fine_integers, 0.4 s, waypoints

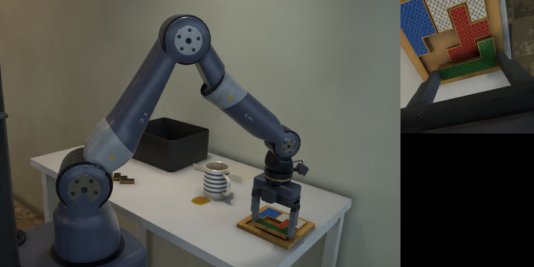R 427 -268 35, 0 0 -100, 0 -100 0, 95. Base. Camera -377 -680 534, 74 61 -29, 65 -76 5
42706,-26798,3491,-31406,-6,-51,9451,0,0,0

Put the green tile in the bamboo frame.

42713,-26755,3179,-31375,79,23,9094,26,38,15
